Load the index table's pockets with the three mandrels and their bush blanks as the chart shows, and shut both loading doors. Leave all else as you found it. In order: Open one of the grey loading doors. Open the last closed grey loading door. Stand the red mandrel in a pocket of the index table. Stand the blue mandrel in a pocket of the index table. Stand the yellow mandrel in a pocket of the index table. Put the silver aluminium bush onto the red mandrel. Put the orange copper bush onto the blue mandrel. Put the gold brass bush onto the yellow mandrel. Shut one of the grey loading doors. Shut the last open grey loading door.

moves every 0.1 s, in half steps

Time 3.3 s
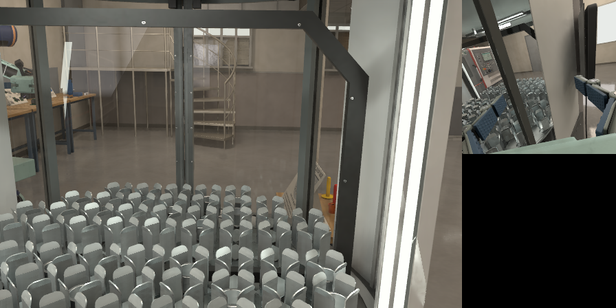C514 R312534612530507405405494470138e207503681

hold
R500494500
R500482500e500482500
R500468500e502464501
R500466500e503460499
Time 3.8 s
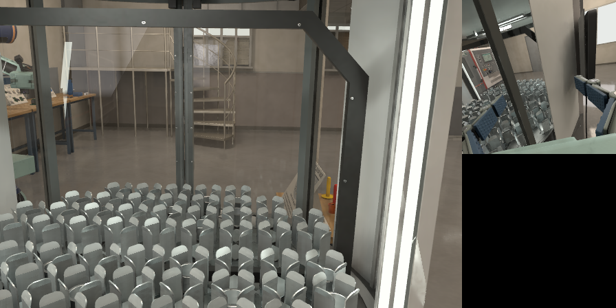C514 R312529612530507405405494470138e207499681

R500476500e501472498
hold
hold
hold
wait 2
B500501499
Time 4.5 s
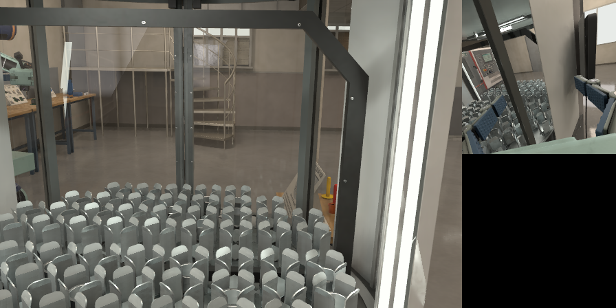C514 R312527612530507405405494470138e207496681

B500503498
B499506495
B499509493
B499512491
B499514489
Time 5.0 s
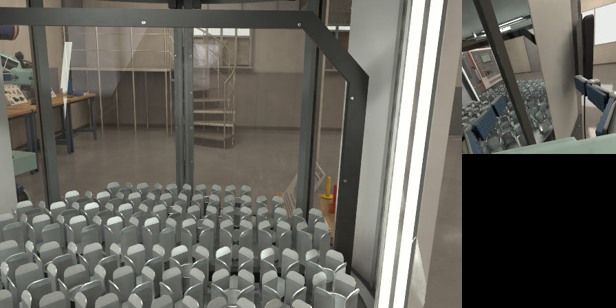C514 R311527614528507404404494472138e208496685

B499517486
B498520484
B498522483
B498524481
B498527479
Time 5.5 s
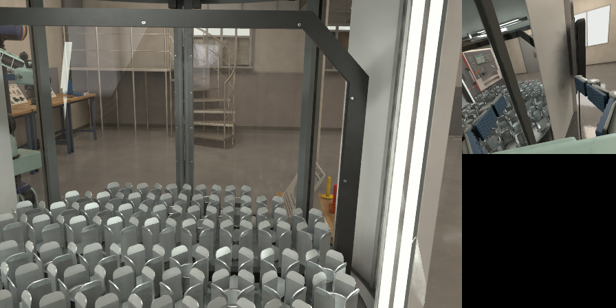C514 R310527620522507403403494478138e211496698

B498529478
B498530476
B498532475
B497534474
B497535473
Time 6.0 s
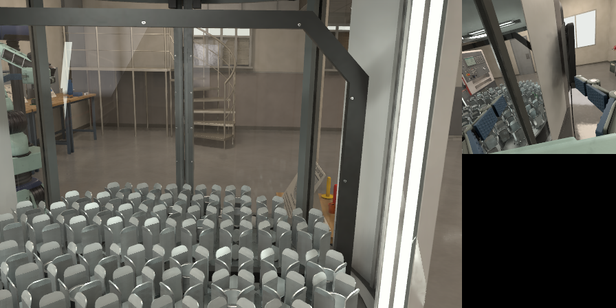C514 R309527630513507401401494487138e217496717

B498536471
B498537470
B497538469
B497539470
B497540469
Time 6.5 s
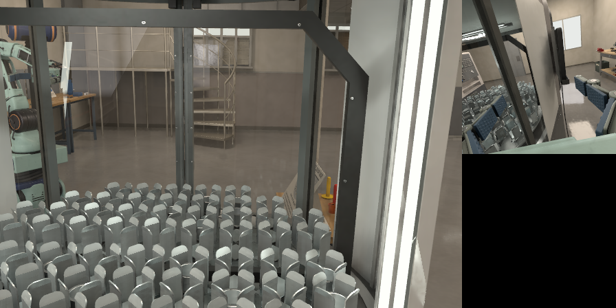C514 R308527642502507400400494498138e227496738

B498540469
B498540468
B497539469
B497539469
B497538470
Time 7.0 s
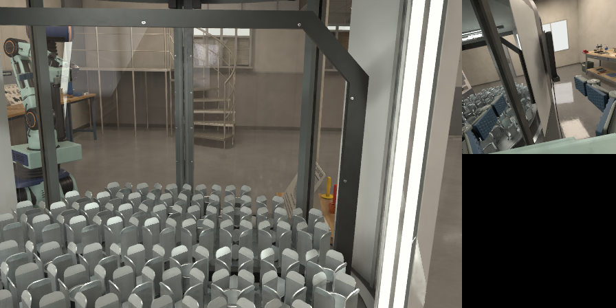C514 R309527655490507401401494510138e240496760

B498538470
B498537471
B497535472
B497534473
B498532475
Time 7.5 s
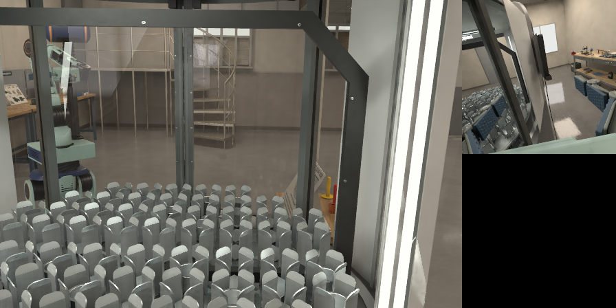C514 R312527666479507403402494521138e255496778

B498532476
B498530477
B498527478
B498524480
B498522482
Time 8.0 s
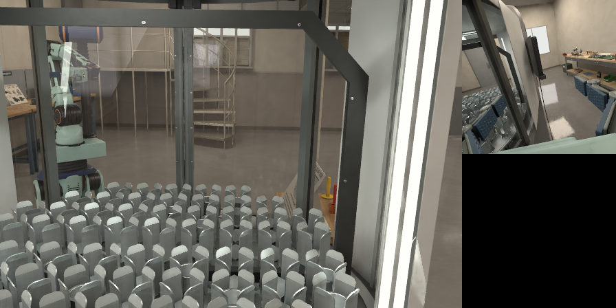C514 R314527674471507404404494528138e267496791

B498521484
B498518486
B499515488
B499512490
B499510493
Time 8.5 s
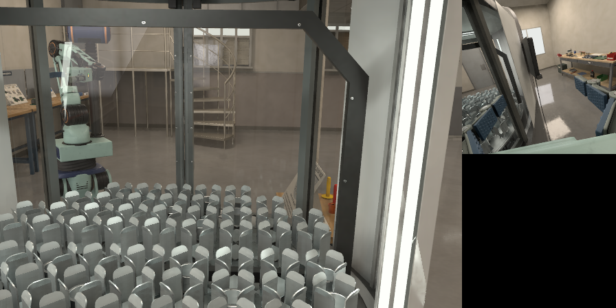C514 R316527680466507406406494534138e275496799

B499507495
B500504497
hold
B501502500
B502504500
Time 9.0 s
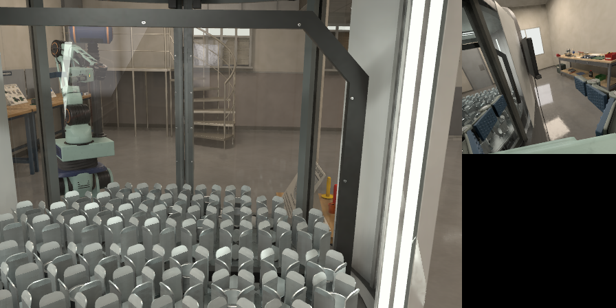C514 R317527681465507407406494535138e277496800

B503506500
B504509500
B505511499
B506513499
B508515500
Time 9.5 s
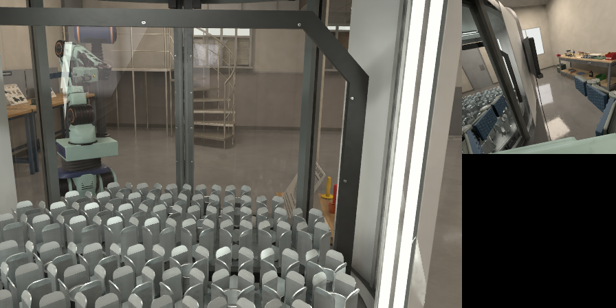C514 R322527682465507407406494535138e283496801

B509518500
B510520499
B510522499
B512524499
B513525500
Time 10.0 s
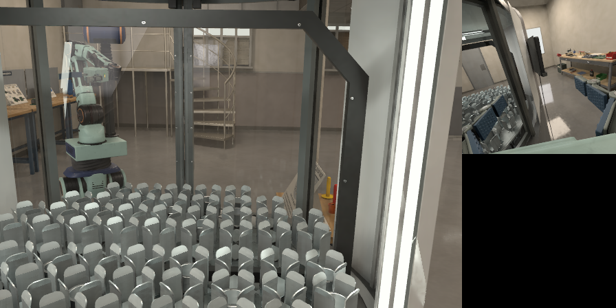C514 R335527684464507407407494535138e295496803

B513527500
B514529499
B515531499
B516532499
B517534499
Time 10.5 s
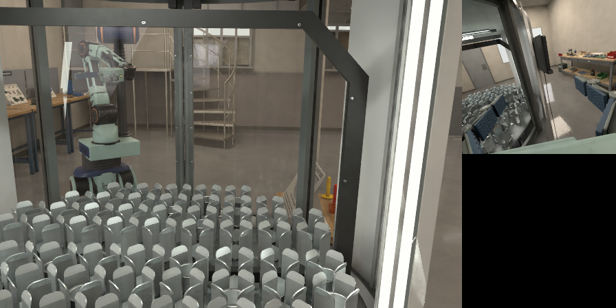C514 R350527686464507407407494535138e313496806

B517535499
B518536499
B518537499
B519538499
B519538499
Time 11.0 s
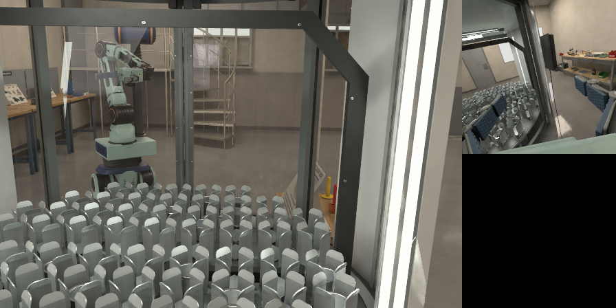C514 R374527689464507407407494536138e335496809

B520540499
B519540499
B519539499
B520539499
B520540499
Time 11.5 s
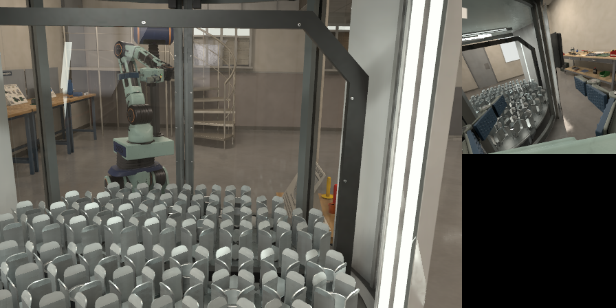C514 R397527693464507407407494536138e359496812

B520541499
B520540499
B520540499
B519539499
B518538499
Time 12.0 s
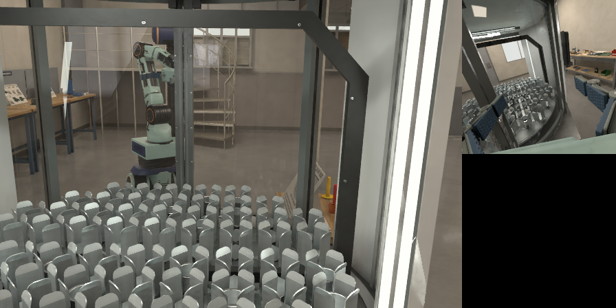C514 R421527696463507407407494536138e383496816

B518538499
B518536499
B518535499
B517534499
B517534499
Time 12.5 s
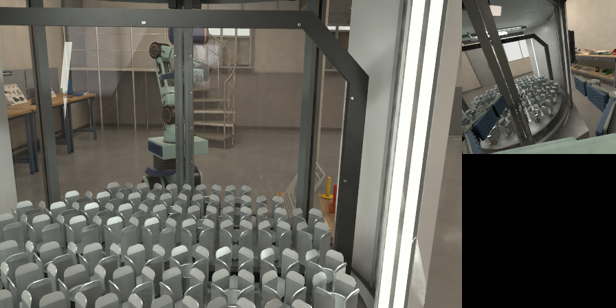C514 R443527698463507407407494537138e405496819

B516532499
B515531499
B514529499
B513526499
B512524500
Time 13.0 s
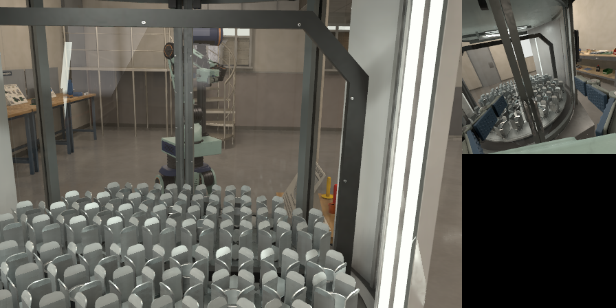C514 R461527701462507408407494537138e424496821

B511523500
B511522499
B510519499
B509517500
B507515500
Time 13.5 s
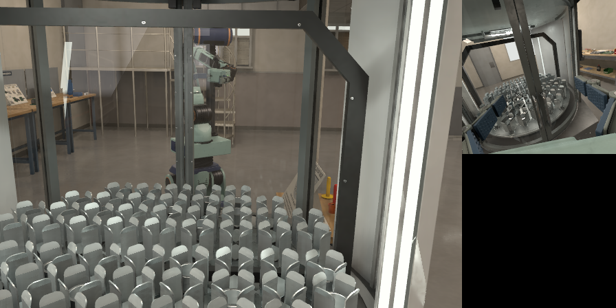C514 R473527702462507408407494537138e436496822

B506513500
B505510500
B504508500
B503506499
hold
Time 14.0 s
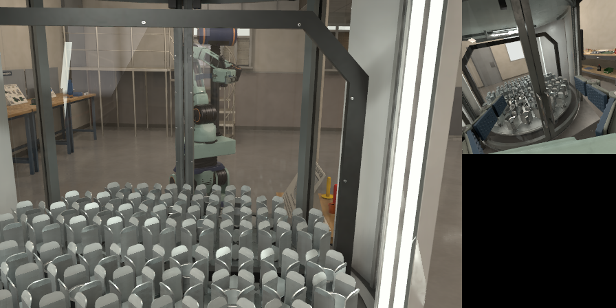C514 R479527703462507408407494537138e442496823

hold
hold
hold
R500500500
R495502496503502504500
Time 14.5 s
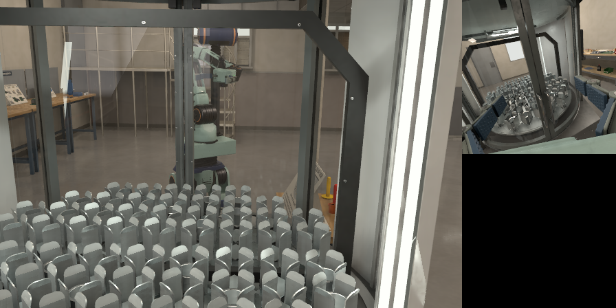C514 R479527703462507408407494537138e442496823

R490504493506502507500
R486506491507502510500e499498488
R483506490507504512500e497496483
R478510485512506517500e500494480
R473512483515506520500e503492479
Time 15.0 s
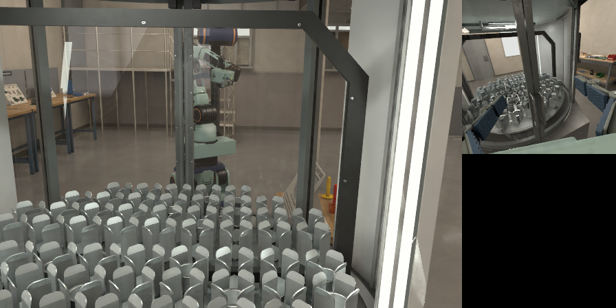C514 R475528700458510410410481540138e442495820

R469512481516508523500e502492477
R463514480519508525500e504492473
R459518479522508528500e504492473
R456520477525510532500e505492469
R451520477526510534500e509492467
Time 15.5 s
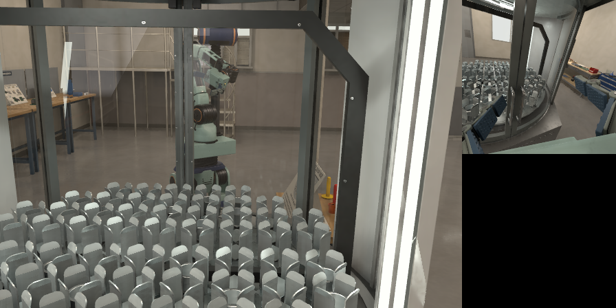C514 R464533694448514416422451540138e443492813

R448520478529510538500e509490467
R441522479534512540500e511490463
R438524482538512542500e514492460
R437526484541514544500e519492460
R436530486541514544500e524492458
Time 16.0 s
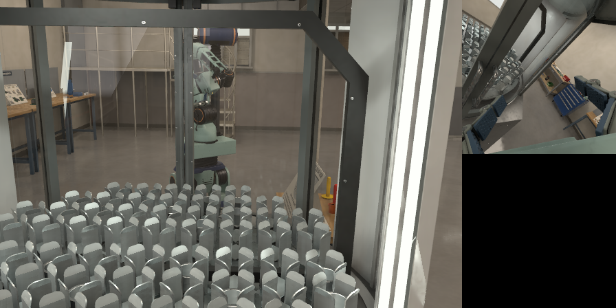C514 R448539688433516427453415524138e447490803

R437538488545514541500e532492455
R437550493545514536500e544490452
R442562497544516529500e557492449
R445574505541516521500e571496447
R448576513532518513500e580500451
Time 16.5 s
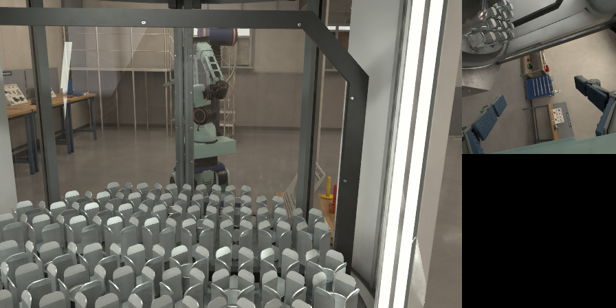C514 R431554686418518445485402490138e462488789

R450572523523520507500e585506456
R452566531516520503500e588512459
R455552534508520502500e589516466
R455540541502522501500e591522472
R456526541496522500500e592530477
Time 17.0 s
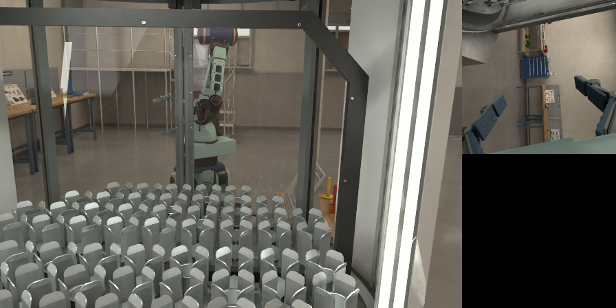C514 R417570695408519465487403481138e488492779

R464512534489518499500e595534485
R474500523481512498500e597540495
R489488506471504495500e599548506
R507480486460496492500e600554518
R529474467453486487500e597558532
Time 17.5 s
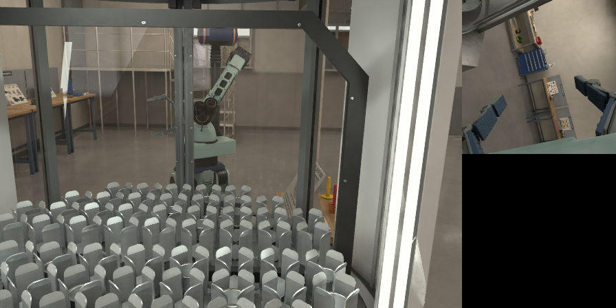C514 R412569698406515468482402504138e515504779

R552468451448476480500e593564550
R577462443445468472500e588568568
R600458443444464465500e580574579
R618458451448462460500e569576589
R630458464454460456500e555580594
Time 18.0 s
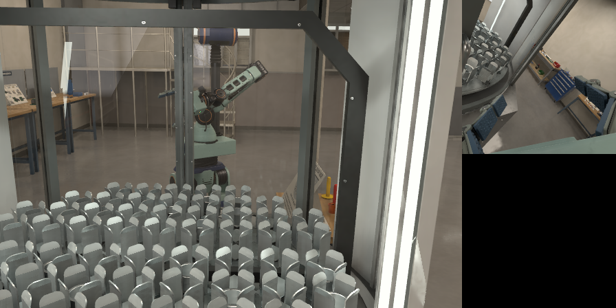C514 R434559684425517436449424540138e536522798

R642456480458460452500e546584601
R647456498466462451500e532582601
R649460512473462450500e518578599
R641468529480464449500e505570593
R629476541488466450500e495560582
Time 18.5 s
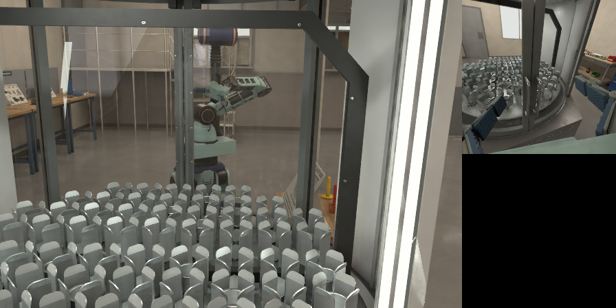C514 R473548686462521410409471531138e543544825

R605490545500470453500e488538563
R564508537513474462500e488502530
R512526521524482472500e491460487
R466538502529488485500e491428454
R439538489527494495500e486418436
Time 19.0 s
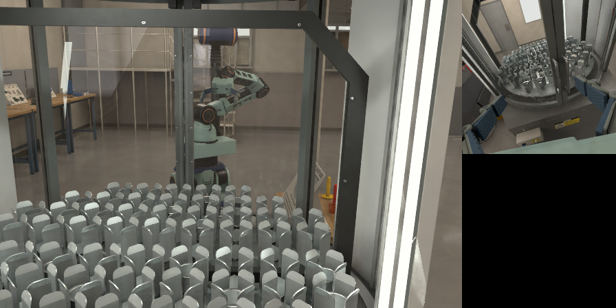C514 R486551694490541409401499511138e541542829

R434534489522496499500e482424434
R439530494520496500500e480434438
R443526495515496501500e480442444
R447524495513496500500e477448450
R453522498512496499500e476454453
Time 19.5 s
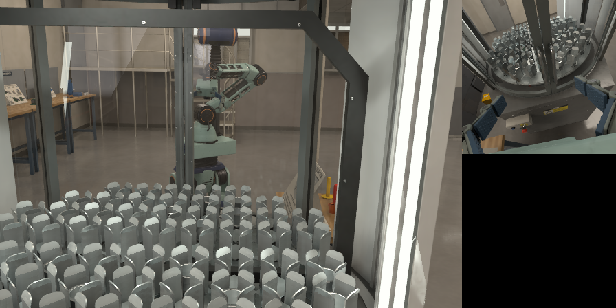C514 R470559692494556417400498506138e535524813

R457520502509496500500e477460460
R463516503509496500500e476464467
R468514503507498499500e479470470
R472512503505498498500e481476475
R477510502504498497500e482480478
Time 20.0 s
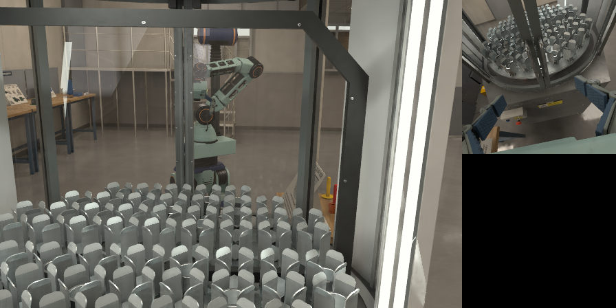C514 R460563692498562421400499502138e529514804

R481506502503498499500e485484484
R486504502503498499500e488488488
R490504502e493492492
Re495496496
hold
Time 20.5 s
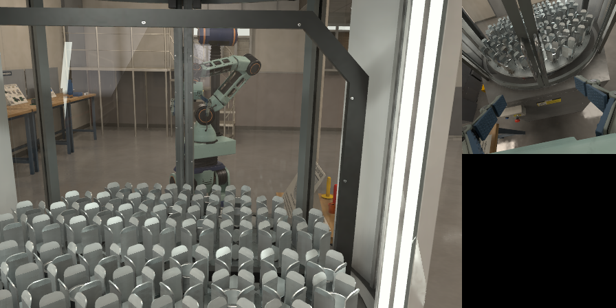C514 R456564693500563422400500501138e526511801

hold
R490518460502500501460
R483534419504502502460
R477540399504504500460
R481536405504504500460
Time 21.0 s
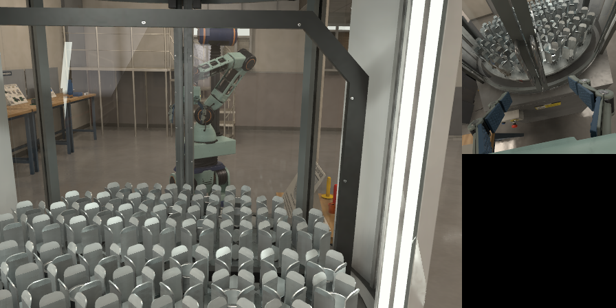C514 R454571679498565424400500502113e517504791

R487534410502504501460
R491534412500502500460
R493532415500502500460e457492431
R494528424498502499466e475506431
R499522446e488510450
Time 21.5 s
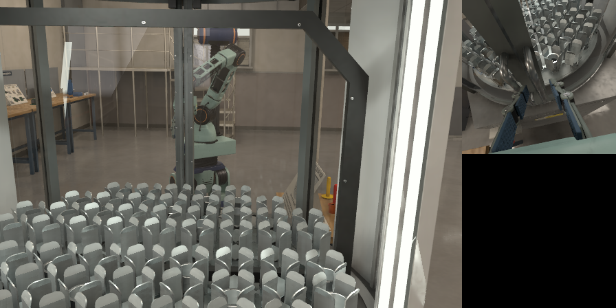C514 R451580655497566425400500504041e504500771

R500512471499500502500
R500504487
R499502493
hold
hold
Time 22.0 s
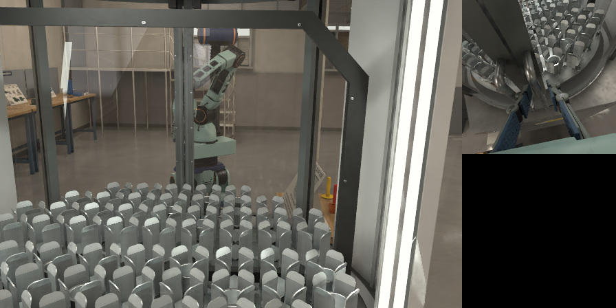C514 R451582651497566425400499504036e504501767

hold
R500500500500500500473
hold
hold
hold
hold
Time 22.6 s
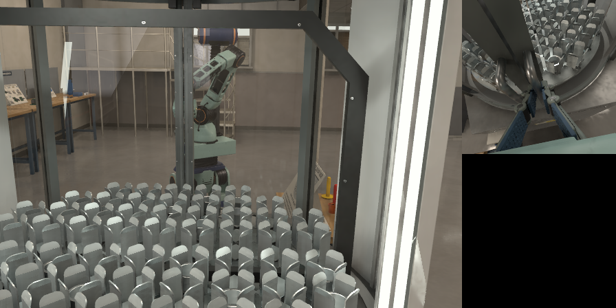C514 R451582651497566425400499503013e504501767

hold
hold
R497500501500500500495
hold
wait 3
R473498501498500499500
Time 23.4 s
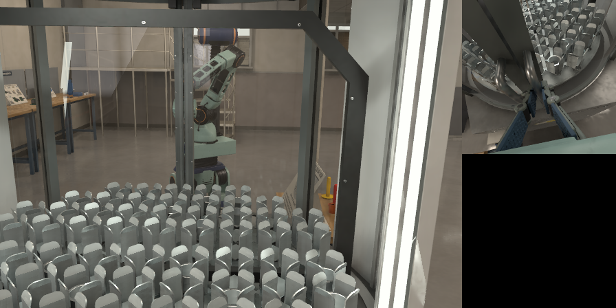C514 R451582651497566425400500503013e503501767

R445498499497498501500
R407498496497498501500
R380496492497498501500e446502441
R371496488495498502500e444512432
R381496484495498502500e444518432
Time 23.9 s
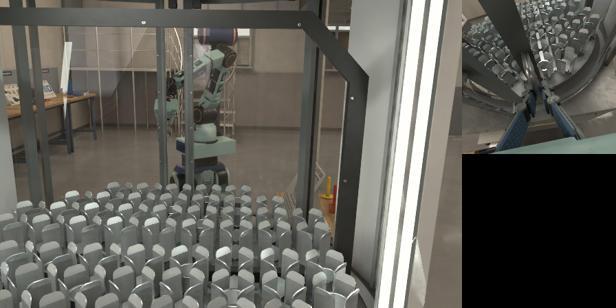C514 R430582649503564424400501498013e490501755

R389496481496498503500e443526429
R389496477496498503500e438530429
R387496472494498504500e432536433
R387496467494498504500e426542437
R389496464495498502500e422546441
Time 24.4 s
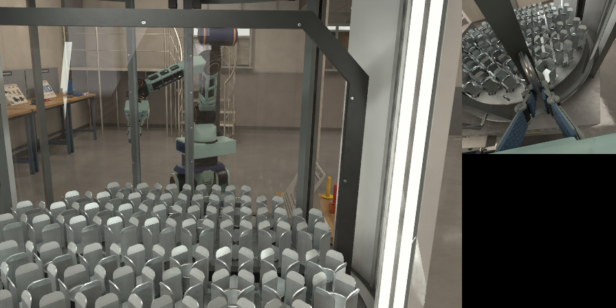C514 R402582643507562422400501492013e472510735

R393494461495498502500e418548448
R397494456495498502500e415552456
R399494453494498504500e411556465
R398494448492498503500e403562470
R404494446493498501500
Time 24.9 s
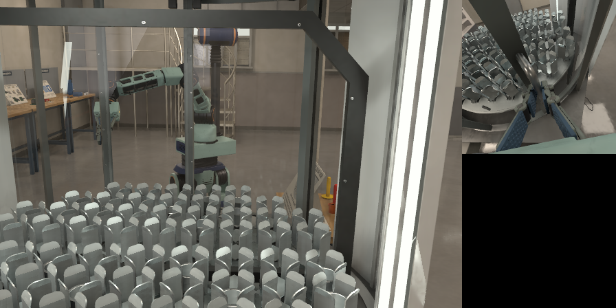C514 R376582631511560421401501487013e447526723

R417494450495498502500
R437494460495498502500
R459494474495500502500
R475494484
R486494491
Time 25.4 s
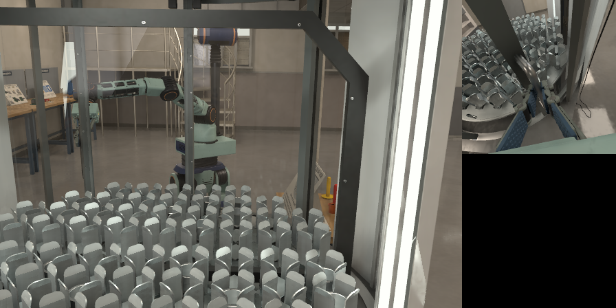C514 R361582623514558420401501483013e427539722

hold
hold
R500494500497500501500
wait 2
R500494500497500501521
hold
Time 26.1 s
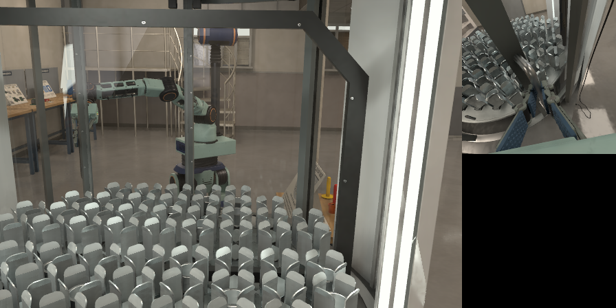C514 R360582622514558419401501484014e427539722

hold
hold
hold
hold
hold
hold
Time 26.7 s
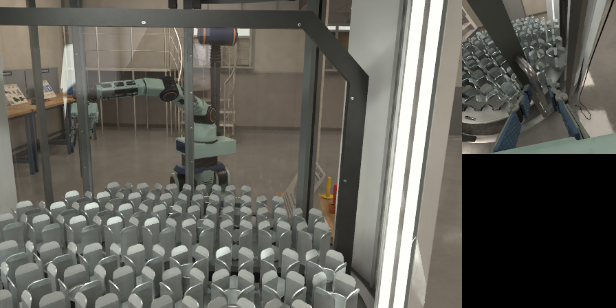C514 R360581622513557419401500484034e427539722

R494488537502500501500
R489474575503500499500
R496464593503502499500
R509470590504504500506
R543478573506508501500
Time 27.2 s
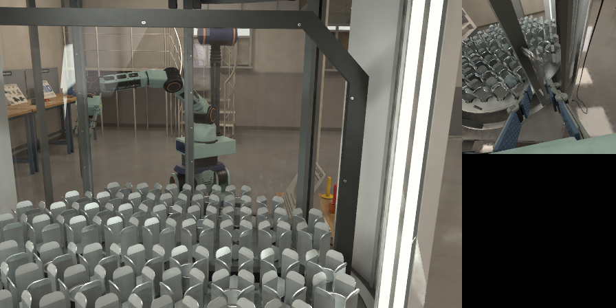C514 R359575639512558419401500486035e433527727

R576486560508514502503
R597492552508516502500e623430525
R601496549509514500500
R600502542509512500500
R600506536507508499500
